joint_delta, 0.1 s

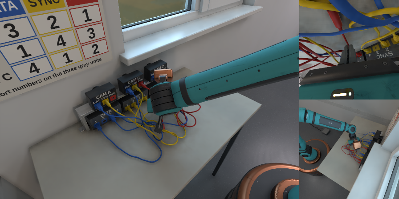R joints -53 8 114 -45 56 101, 559 444 29, 57 -22 -79, 37 93 0, 3. Camera 131 655 506, 70 -26 -66, -37 -93 -3

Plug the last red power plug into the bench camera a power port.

R500482482514526470497
